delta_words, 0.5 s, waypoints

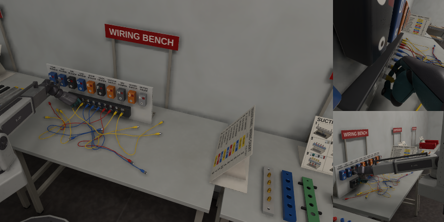R -553 995 1415, 13 89 43, 96 0 -29, 0, tips 18 35 104, 19 61 104, 7 32 70, -8 28 64, -17 31 57. Base. Camera 1047, 4 58 81, 100 -6 0

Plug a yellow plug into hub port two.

R left 9 up 16 near 25 open 10t500492500i499507501m500503511r499501509l500501509 B500500500
